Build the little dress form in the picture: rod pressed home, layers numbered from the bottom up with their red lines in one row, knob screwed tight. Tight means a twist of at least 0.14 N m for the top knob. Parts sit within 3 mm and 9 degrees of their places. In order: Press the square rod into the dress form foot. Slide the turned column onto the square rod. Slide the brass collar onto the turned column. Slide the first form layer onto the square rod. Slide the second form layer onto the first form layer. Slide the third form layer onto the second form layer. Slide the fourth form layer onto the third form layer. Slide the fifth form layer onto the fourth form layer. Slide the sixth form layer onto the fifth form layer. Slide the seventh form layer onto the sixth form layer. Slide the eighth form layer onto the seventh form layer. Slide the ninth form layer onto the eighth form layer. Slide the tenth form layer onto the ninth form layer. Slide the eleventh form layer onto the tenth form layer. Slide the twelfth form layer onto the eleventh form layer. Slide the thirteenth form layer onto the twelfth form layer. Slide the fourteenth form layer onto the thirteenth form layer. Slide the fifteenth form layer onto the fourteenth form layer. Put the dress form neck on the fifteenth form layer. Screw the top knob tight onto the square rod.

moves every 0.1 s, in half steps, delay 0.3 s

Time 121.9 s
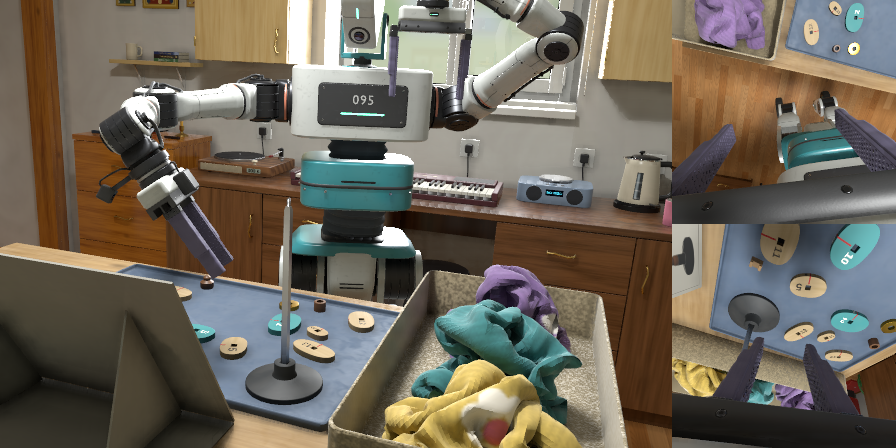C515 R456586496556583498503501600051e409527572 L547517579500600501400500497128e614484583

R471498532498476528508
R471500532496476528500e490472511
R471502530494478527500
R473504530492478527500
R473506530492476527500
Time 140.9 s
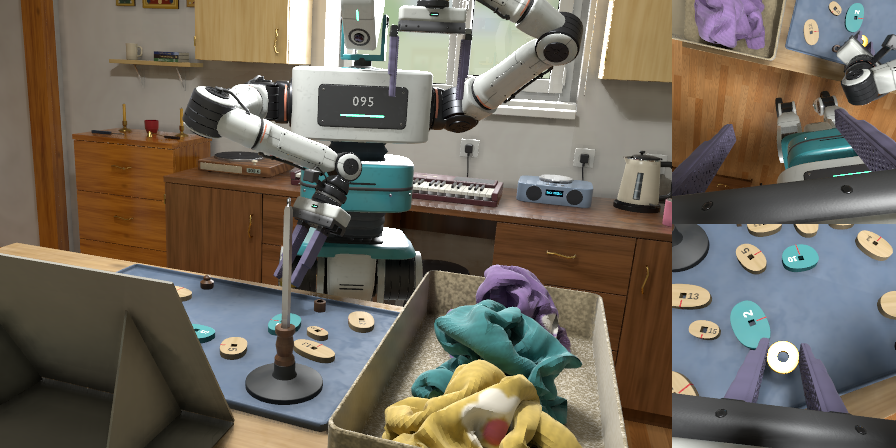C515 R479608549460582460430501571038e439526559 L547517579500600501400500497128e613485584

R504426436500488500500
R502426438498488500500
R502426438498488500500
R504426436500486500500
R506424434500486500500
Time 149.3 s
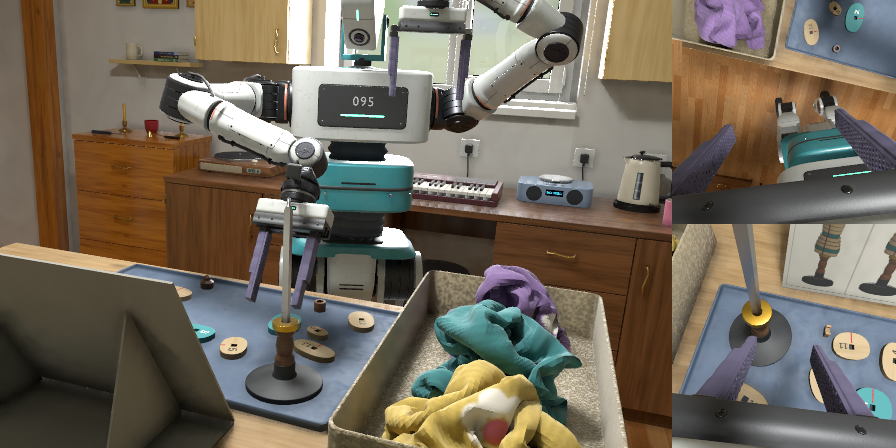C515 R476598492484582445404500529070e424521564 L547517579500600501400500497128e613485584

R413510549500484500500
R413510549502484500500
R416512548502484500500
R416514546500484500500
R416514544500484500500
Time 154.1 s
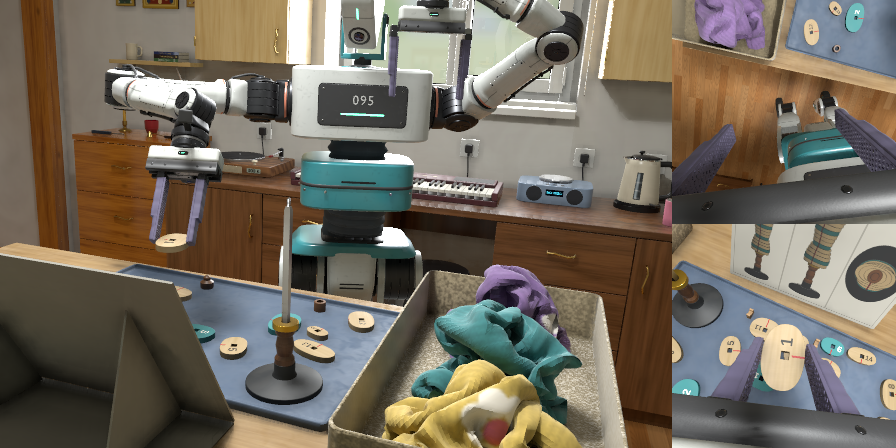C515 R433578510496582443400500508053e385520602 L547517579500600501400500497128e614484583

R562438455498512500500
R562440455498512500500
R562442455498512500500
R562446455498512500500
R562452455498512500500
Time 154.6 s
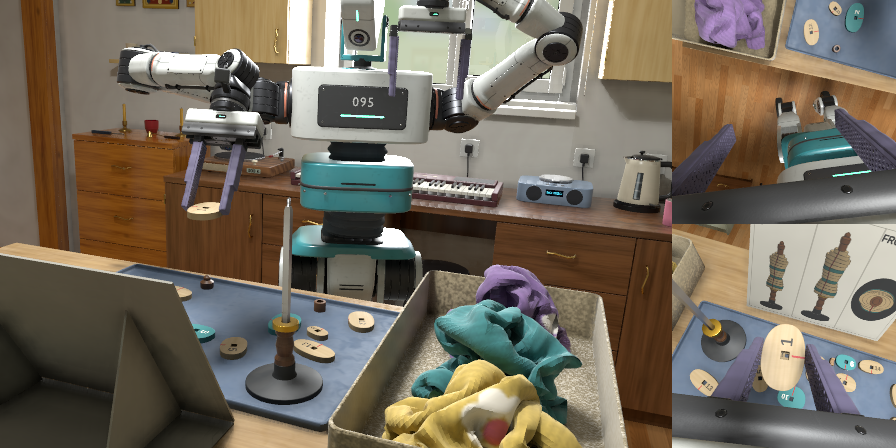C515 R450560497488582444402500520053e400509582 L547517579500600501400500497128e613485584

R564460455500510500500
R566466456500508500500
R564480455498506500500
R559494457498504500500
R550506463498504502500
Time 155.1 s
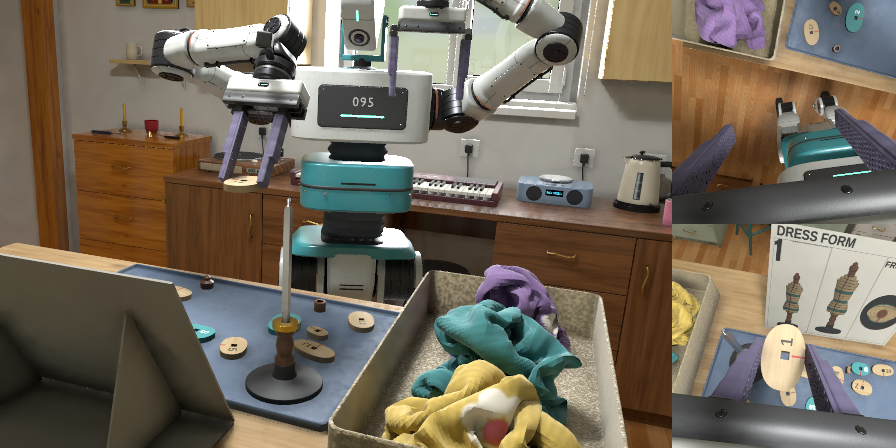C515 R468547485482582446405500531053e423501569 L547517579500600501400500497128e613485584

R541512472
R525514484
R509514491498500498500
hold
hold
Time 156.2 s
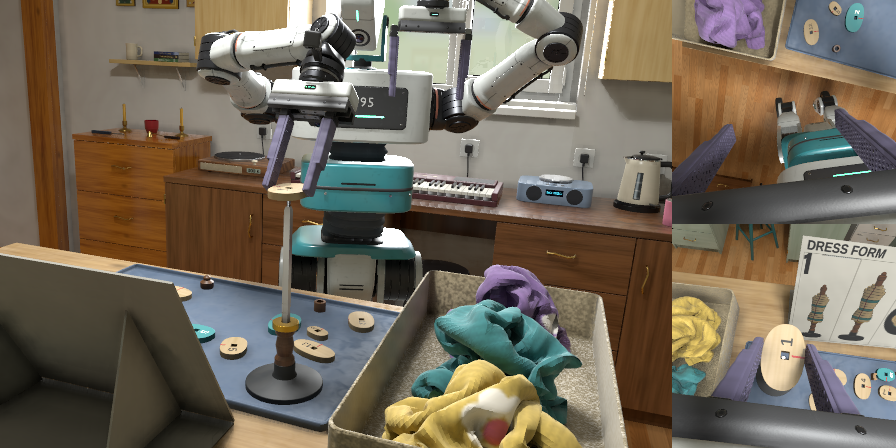C515 R484547473480582446407501536053e445502562 L547517579500600501400500497128e613485584

R500508498
R500510500
R500508500
R500508500
R500508500
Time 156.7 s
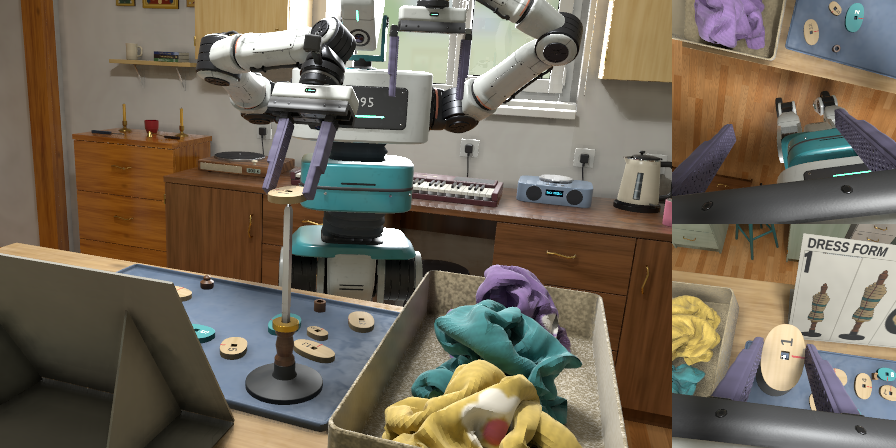C515 R484549473480582446407501536053e445502561 L547517579500600501400500497128e613485584

R500508500
R500510500
R500510500
R500510500
R500508500
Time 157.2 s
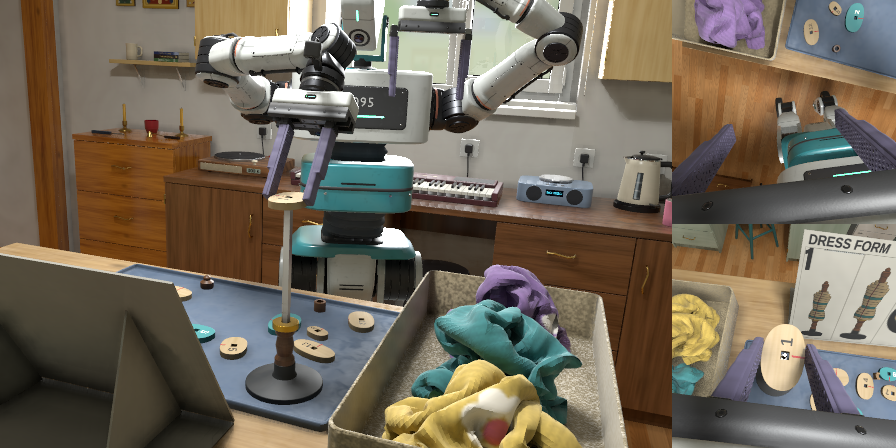C515 R484551474480582446407501536053e444503561 L547517579500600501400500497128e613485584

R502508500
R502510500
R502508500
hold
hold
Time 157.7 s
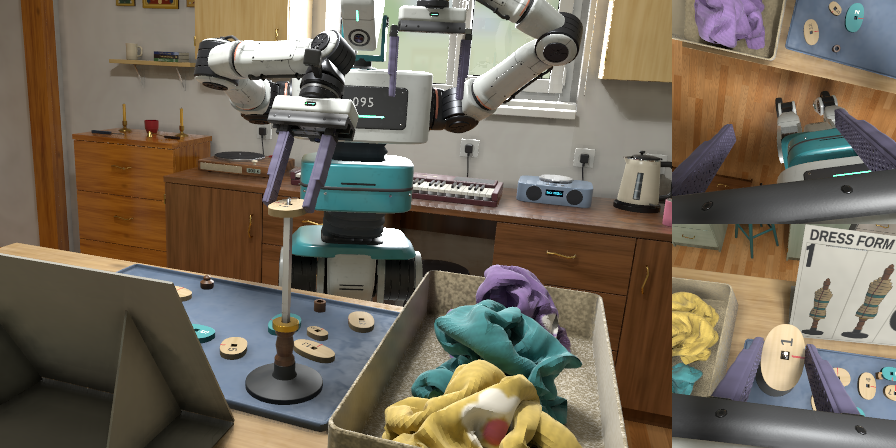C515 R484553473480582446407501536053e444504561 L547517579500600501400500497128e613485584

R500504500
R500508500
R500514500
R500520502
R500528500
R502536500
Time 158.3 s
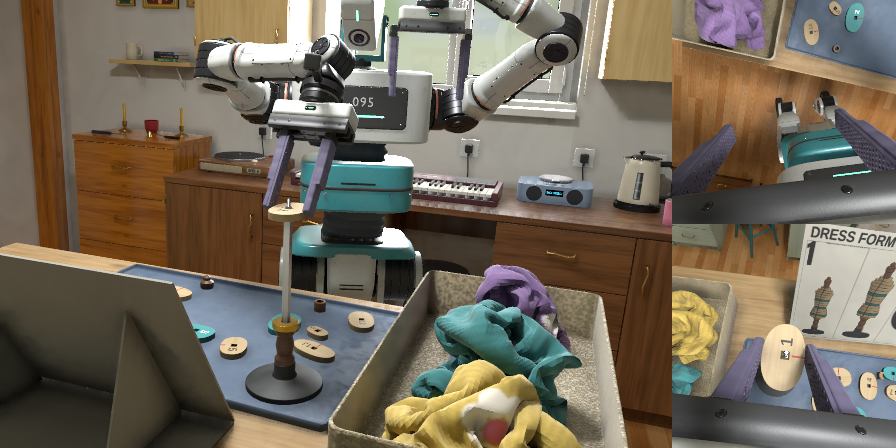C515 R484555473480582446407501536053e444505561 L547517579500600501400500497128e613485584

R502542500
R500548500
R500554500
R500556498
R500556498
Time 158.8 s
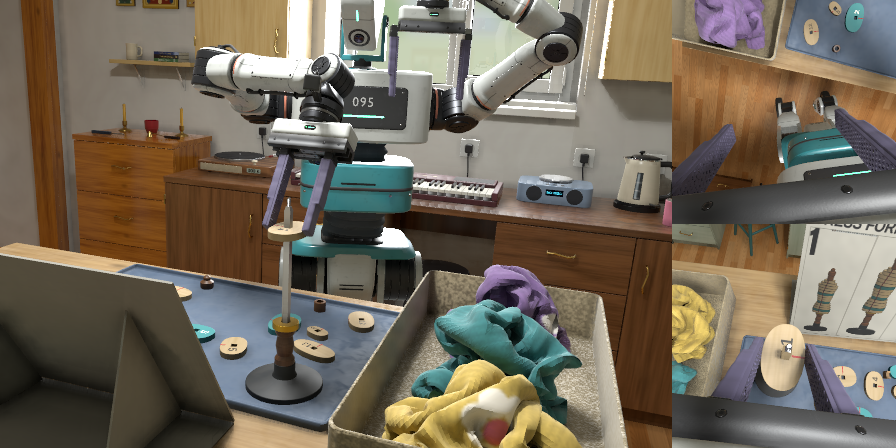C515 R484563474480582446407500536053e443509560 L547517579500600501400500497128e613485584

R500554500
R500554500500500500500
R498552500
R498546502
R500542502
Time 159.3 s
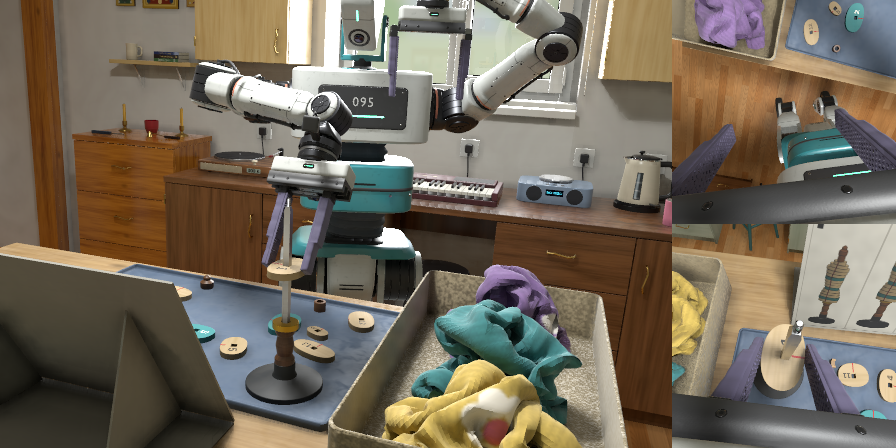C515 R484579473480582446407501536053e442516559 L547517579500600501400500497128e613485584

R500540500
R498538500
R498532500
R500526500
R500518500
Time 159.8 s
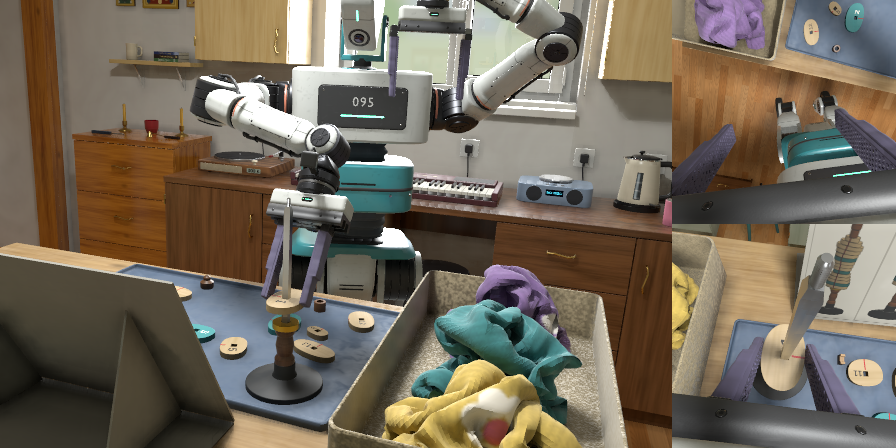C515 R484592473480582447407500536053e443522558 L547517579500600501400500497128e613485584

R500510500
R500504500
hold
hold
R500504500500500500515
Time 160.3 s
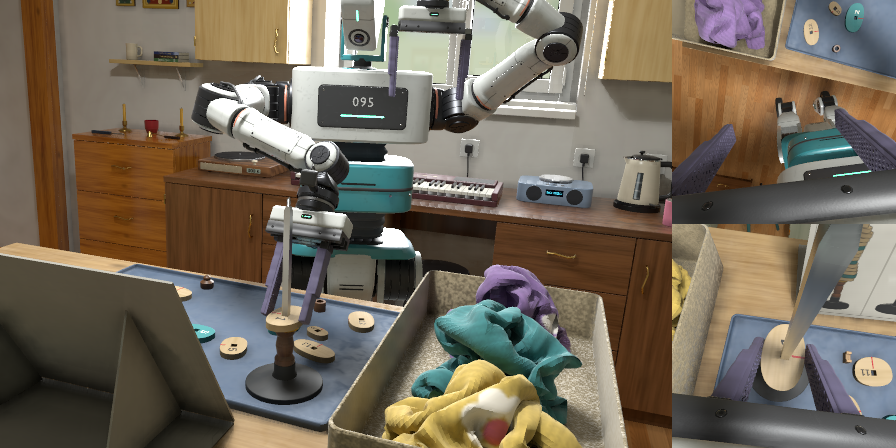C515 R484597473480582446407501536053e443525558 L547517579500600501400500497128e613485584

hold
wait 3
R500498500
R501498504
R503496509
R507494517
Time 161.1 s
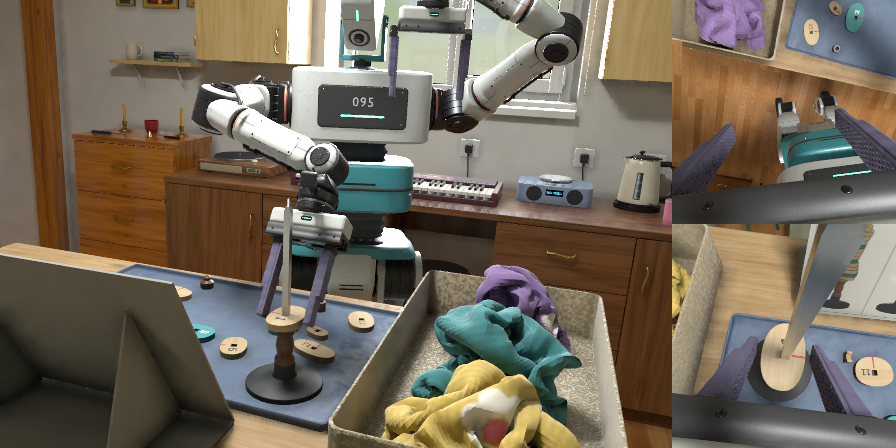C515 R484598473480582446407501536068e443526558 L547517579500600501400500497128e613485584

R512490528
R515490537
R514490539
R511492532e498484502
R508496524 Le500498500
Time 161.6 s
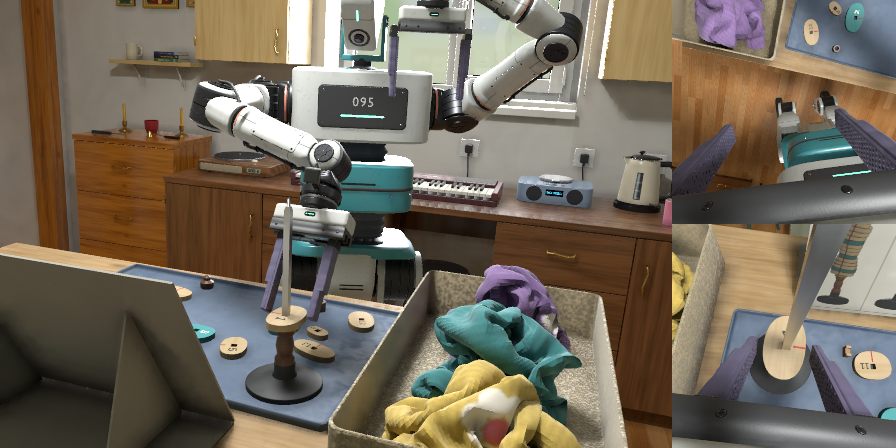C515 R486597477480582446407501536068e442524558 L547517579500600501400500497128e613485584

R506498513
R501498504
R502504502
hold
hold
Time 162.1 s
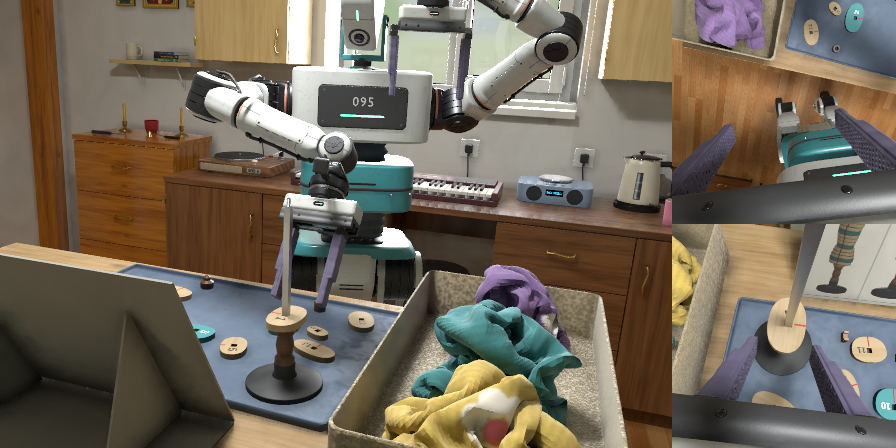C515 R488594485480582446407501536068e440520559 L547517579500600501400500497128e613484584

R499500508
R496504515500498500500
R492508527500496500500e477506505
R492512541500496500500
R489518559502494500500
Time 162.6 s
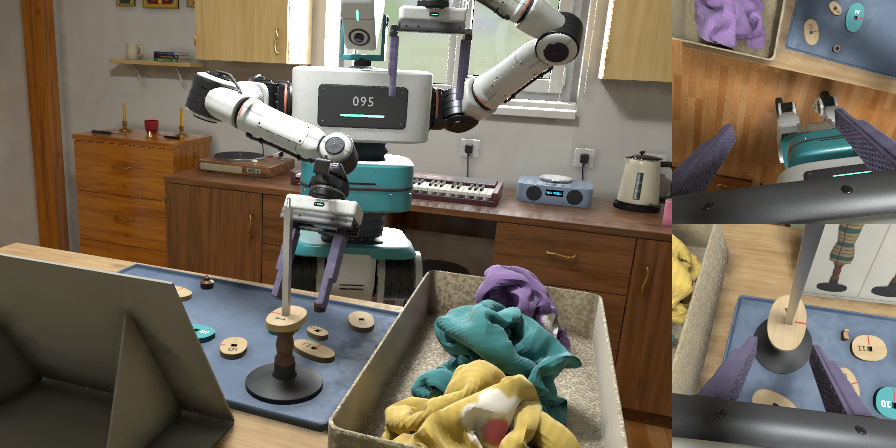C515 R489595486480582446407501536068e440520559 L547517579500600501400500497128e613485584

R485522569502494500500
R483528580500492500500
R484534589500492500500
R484536591502492500500
R482538588502492502500
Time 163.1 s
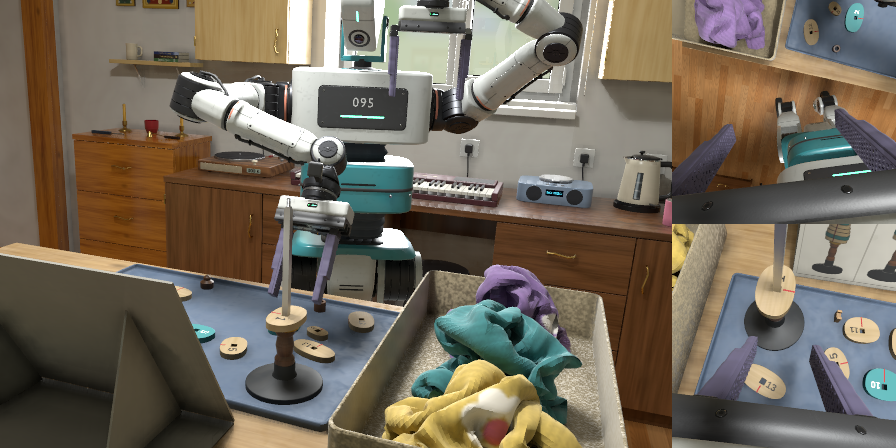C515 R486599499482582446405501532068e431521561 L547517579500600501400500497128e613485584

R484544578500494500500
R484550562500496500500
R489552543
R494552527
R498546516
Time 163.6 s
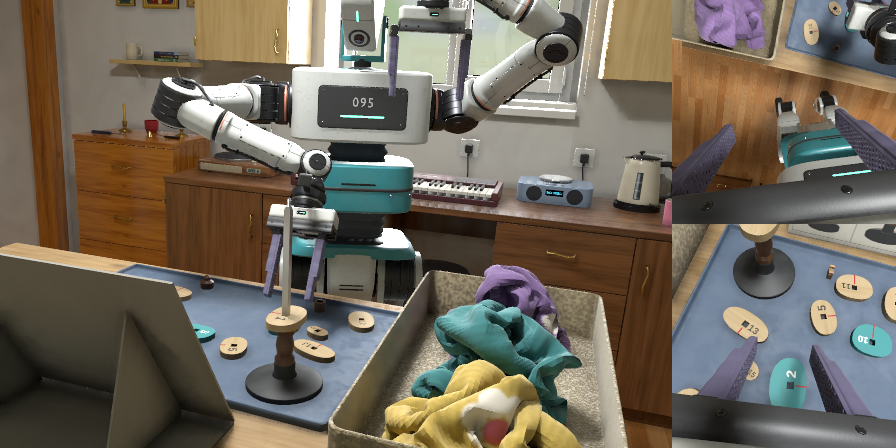C515 R481609522487582444403501524068e421525565 L547517579500600501400500497128e613485584

R499538506
R500528502
R500520500
hold
hold
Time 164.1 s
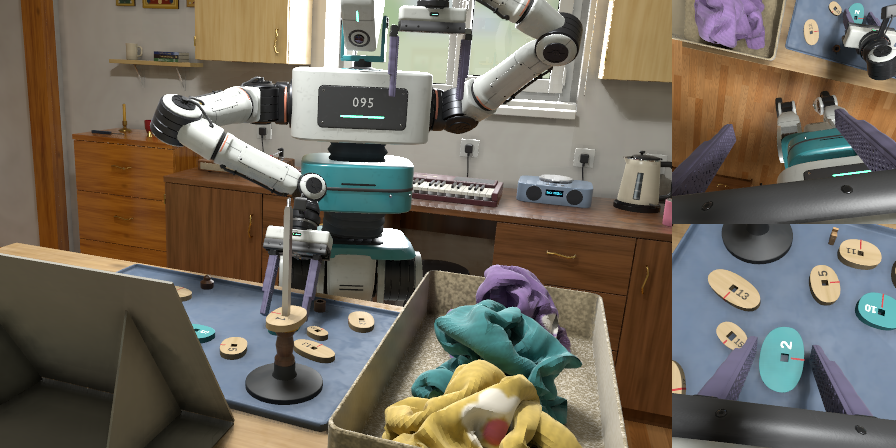C515 R480622530487582444403500523068e422533565 L547517579500600501400500497128e613485584

R500500500500498500482
hold
hold
hold
hold
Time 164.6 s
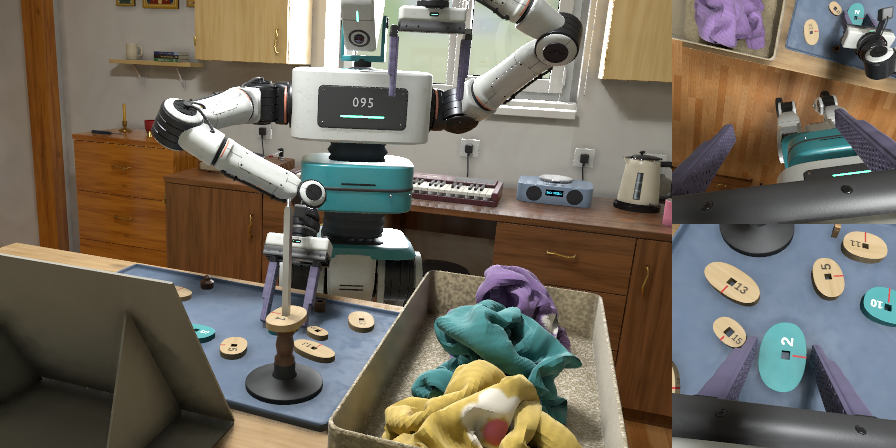C515 R480625530487582444403500523068e422535565 L547517579500600501400500497128e613485584

hold
hold
hold
R500492500
R500482500
R500468498
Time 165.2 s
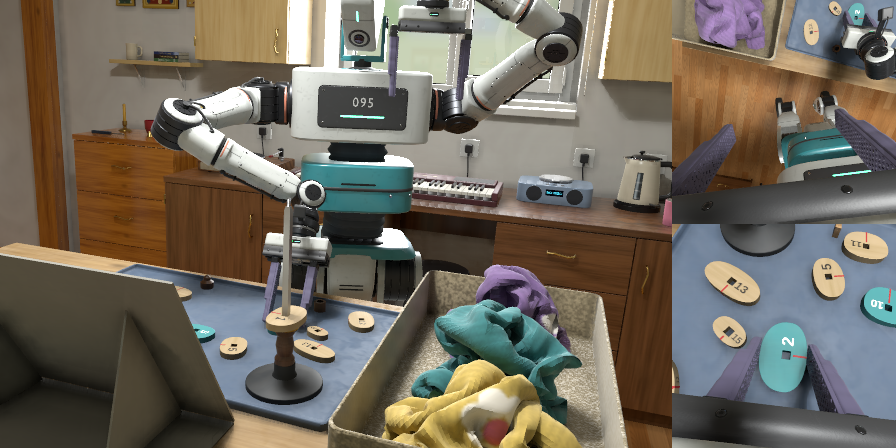C515 R480625530487582444403500523058e422535565 L547517579500600501400500497128e613485584

R501456496
R500442488500502500500
R499430480502504500500
R499418467502504500500
R503412458500504500500
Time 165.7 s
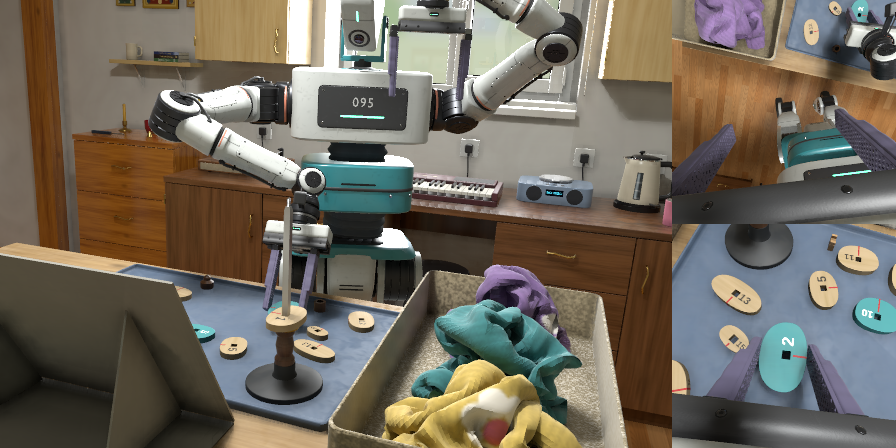C515 R480616529487582444403500523058e421531565 L547517579500600501400500497128e613485584

R503410454498506500500
R505408454500506500500
R505406454500504502500e510446504
R503406454498504502500
R505406454498506500500
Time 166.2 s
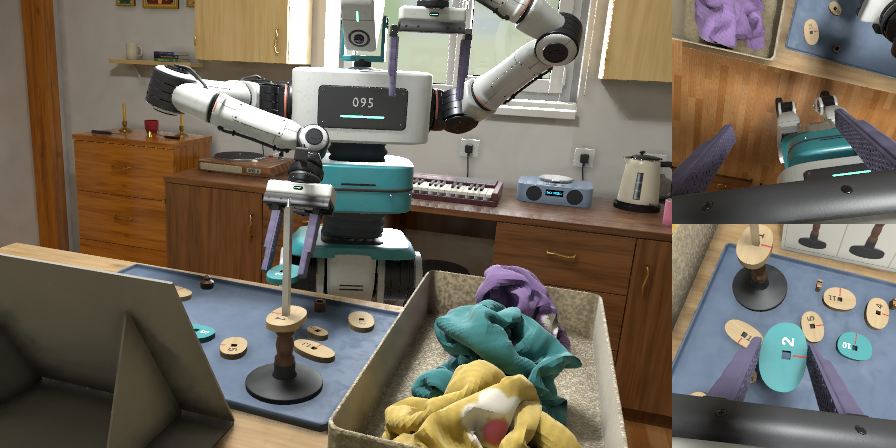C515 R480593519485582445404501527058e419518567 L547517579500600501400500497128e613485584

R505410456500506500500
R505410454500504500500
R507412453498504500500
R506414450498504500500
R504420446498504500500
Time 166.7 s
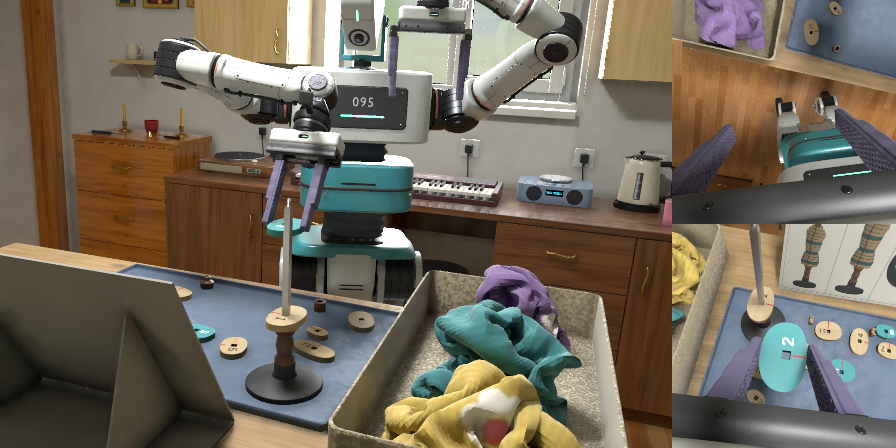C515 R481567506482582446405500531058e423505567 L547517579500600501400500497128e613485584

R503434440498504500500
R505448432498504502500
R506468424
R508488424498502500500
R506504434
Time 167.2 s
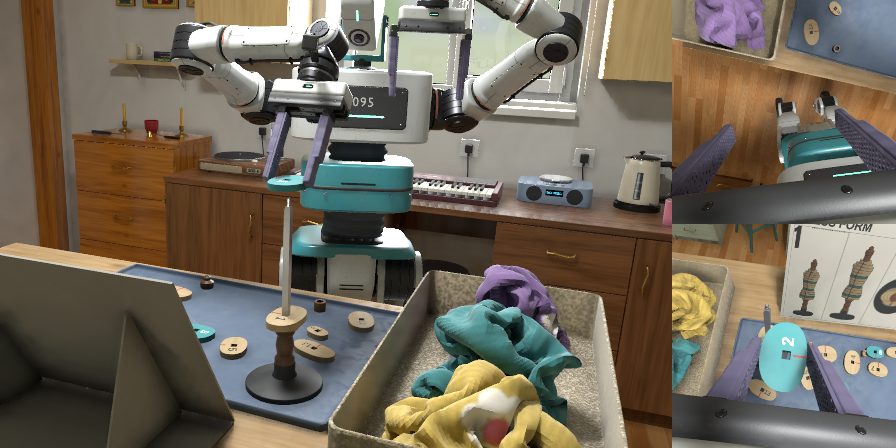C515 R483546491480582447406500535058e431498567 L547517579500600501400500497128e613485584

R506512450
R503516470
R500516486
R501510496
hold
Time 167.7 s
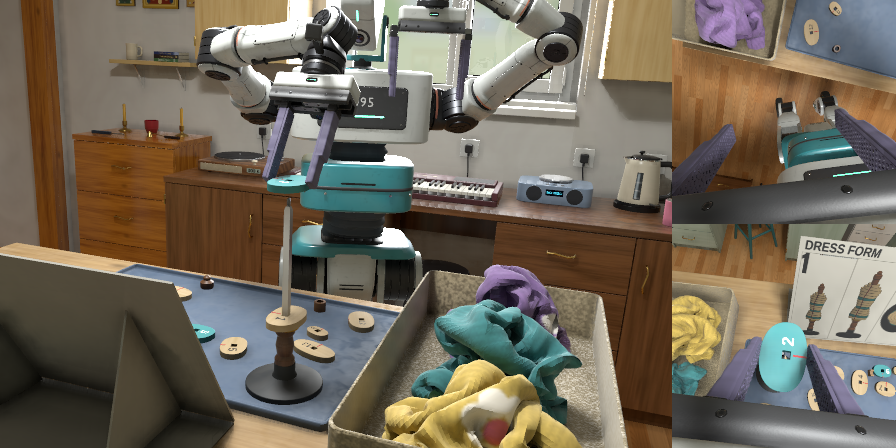C515 R484545475479582447407500537058e445500562 L547517579500600501400500497128e613485584

hold
hold
R500504500
R500506500
R500508500
R502508500
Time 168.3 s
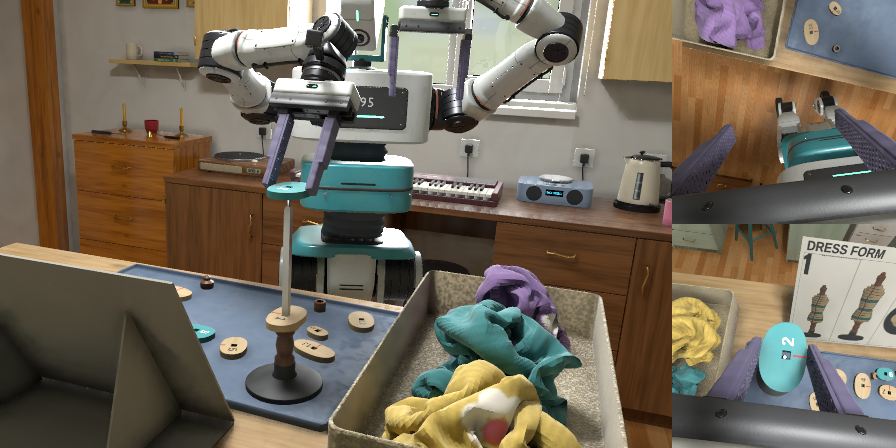C515 R485547474479582446407500536058e445501562 L547517579500600501400500497128e613485584

R502510500
R500510500
R500508500
R500508500
R500508500
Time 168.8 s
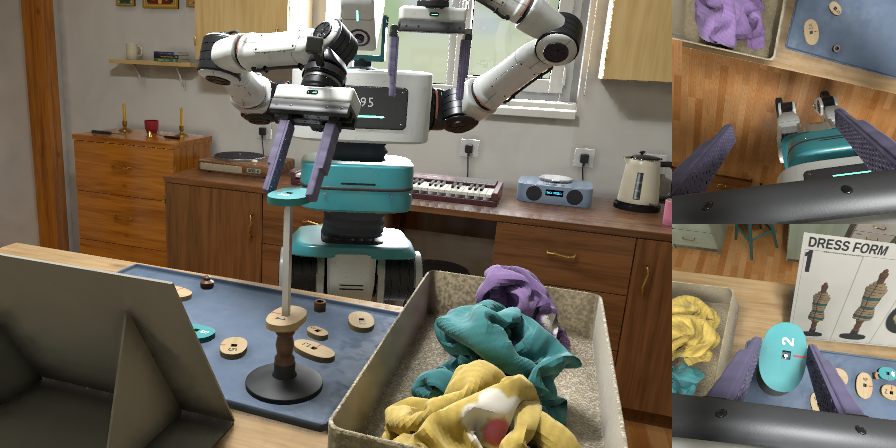C515 R485549474479582446407500537058e445502562 L547517579500600501400500497128e613485584

R498508498
R498508498
R500510500
R500510502
R500508502
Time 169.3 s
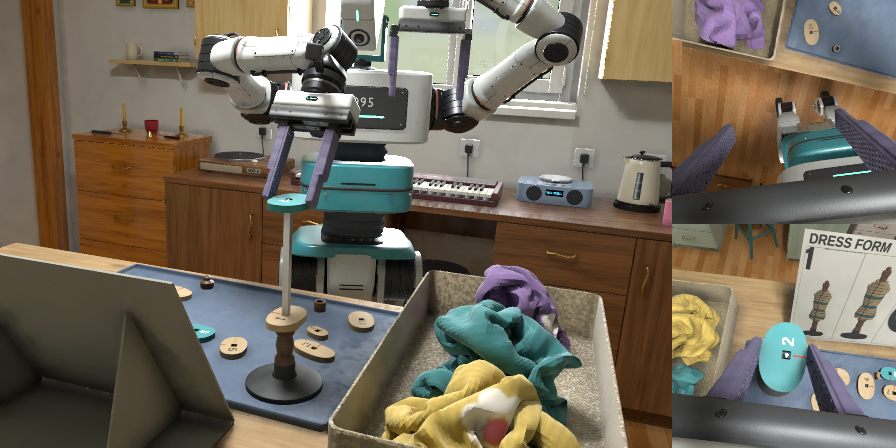C515 R485551473479582446407501536058e445503561 L547517579500600501400500497128e613485584

R500508500
R500510500
hold
hold
hold
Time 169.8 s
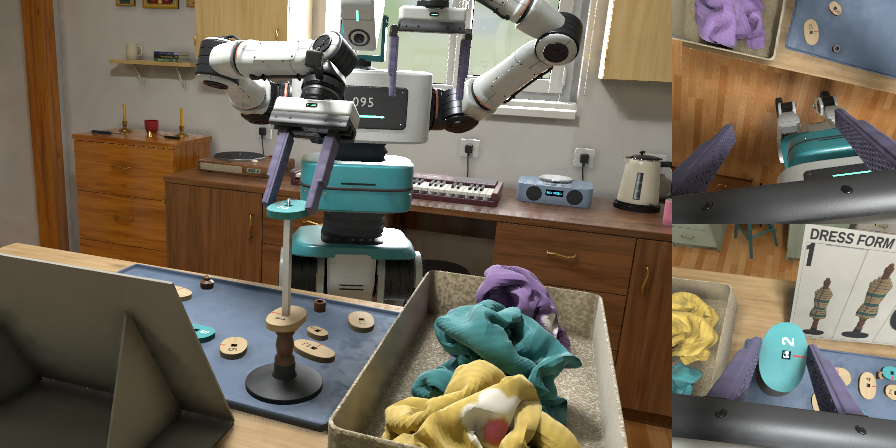C515 R485554473479582446407500537058e444504561 L547517579500600501400500497128e613485584

R500502500
R500508500
R500518500
R500524500
R500532500
R498538498
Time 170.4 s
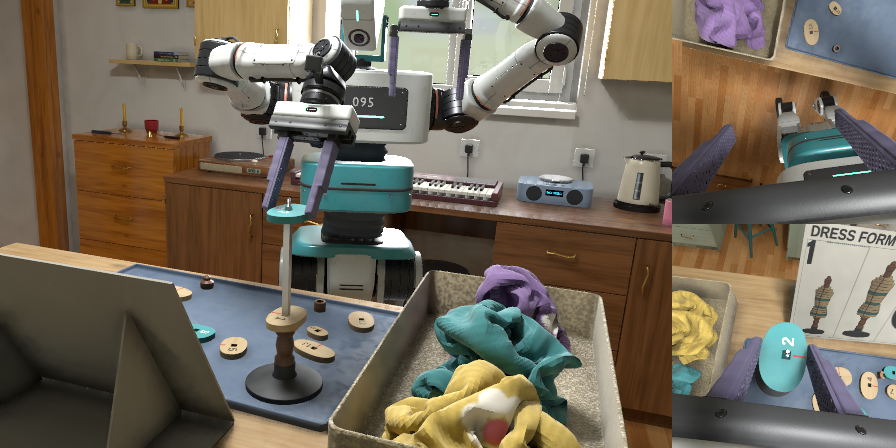C515 R485556474479582446407500537058e444505561 L547517579500600501400500497128e613485584

R498546498
R500552500
R500558500
R500558498
R500558500
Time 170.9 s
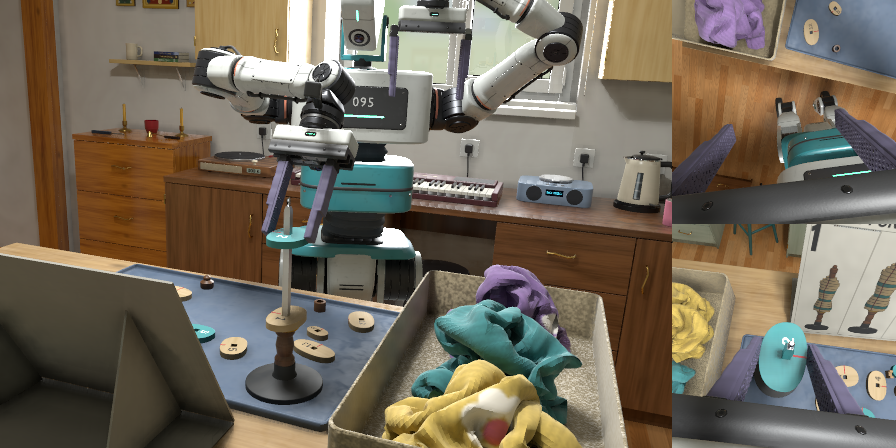C515 R485566473479582446407500537058e443509560 L547517579500600501400500497128e613485584

R502556498
R502552498
R500550498
R500544500
R500540500
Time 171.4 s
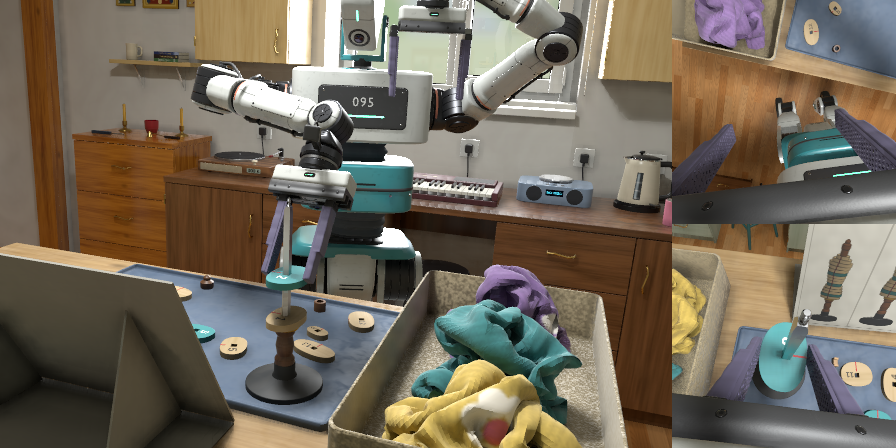C515 R485582473479582447407500537058e443516559 L547517579500600501400500497128e613485584

R500532500
R500526502
R500518502
R498512500
R498506500
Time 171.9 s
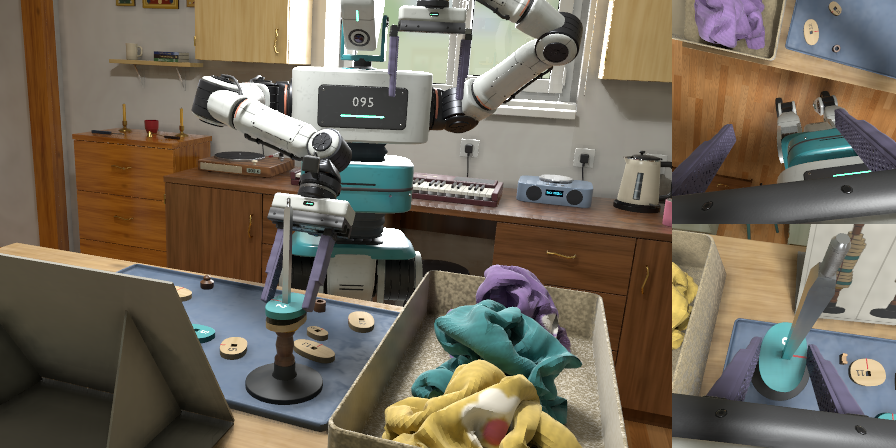C515 R485593473479582446407500537058e444522558 L547517579500600501400500497128e613485584

hold
hold
R500504500502500500515
hold
hold
hold
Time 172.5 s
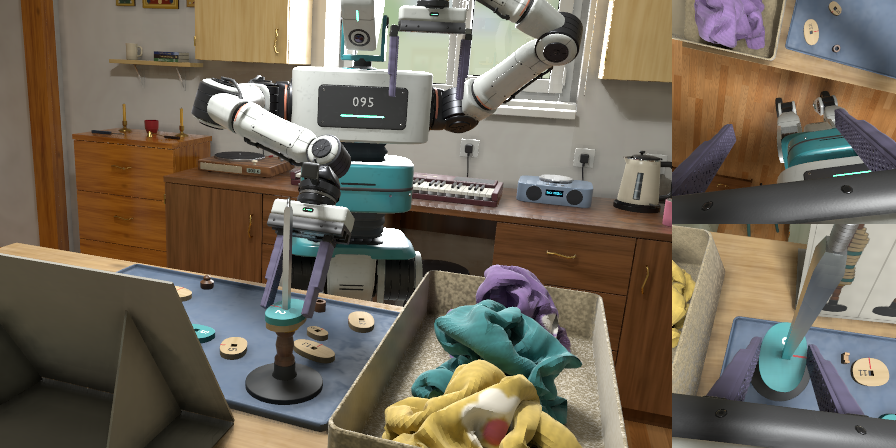C515 R485595473479582446407501536058e443523558 L547517579500600501400500497128e613485584

hold
R500498500
R501496504
R503496509
R507496517
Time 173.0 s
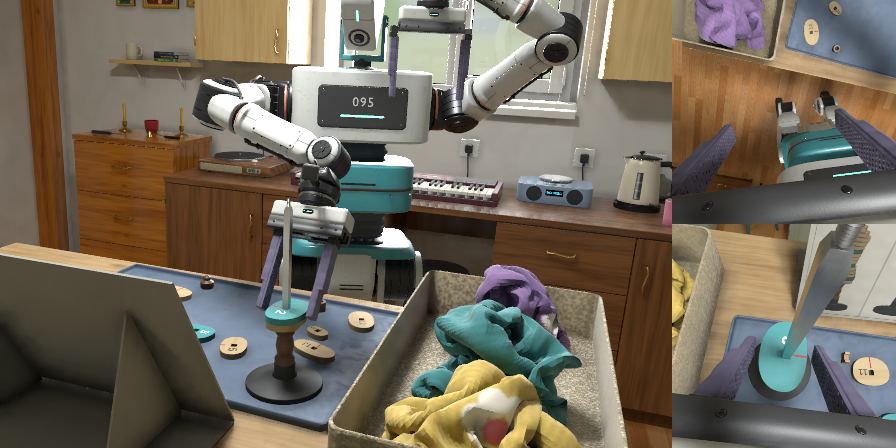C515 R484595473479582447407500536073e444523558 L547517579500600501400500497128e613485584

R512492528
R515490537
R516490539
R513492532
R509494522
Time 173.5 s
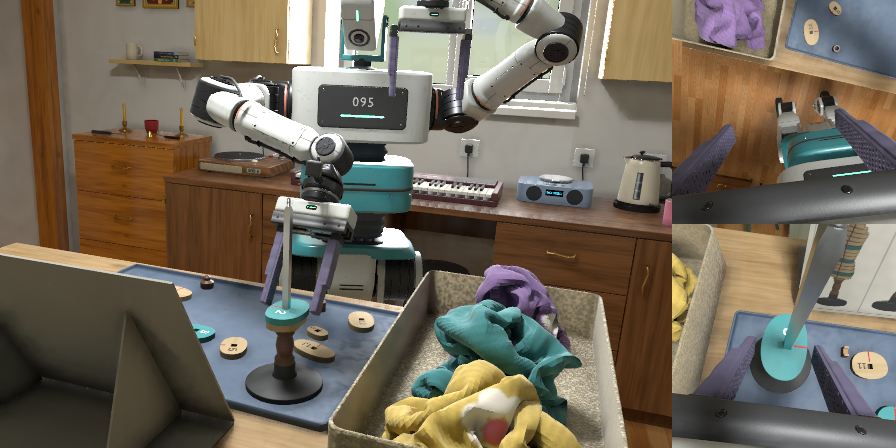C515 R486594477479582447407500536073e442522558 L547517579500600501400500497128e613485584

R504498513
hold
hold
hold
R497500504500502500500
